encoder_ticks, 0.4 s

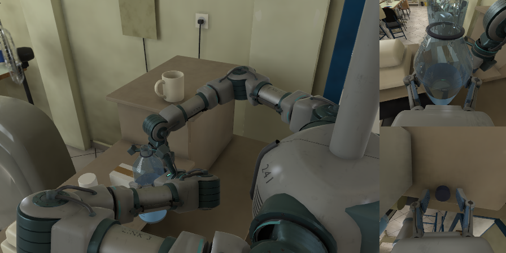R joints 91 35 -105 99 -92 76 -132, 486 -145 206, 0 0 -100, 28 -96 0, 60. L joints 95 18 -110 138 14 -102 112, 432 -7 352, 92 -18 -35, -20 -98 -1, 76. Torso joints 455. Base. Camera 0 490 901, 43 -74 -51, -87 -50 -1
3088,2448,858,3176,1004,2915,546,60,3130,2249,791,3616,2206,888,3321,76,455,0,0,2048

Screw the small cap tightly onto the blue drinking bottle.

3086,2448,857,3175,1003,2913,545,60,3130,2249,792,3616,2207,887,3321,66,455,0,0,2048
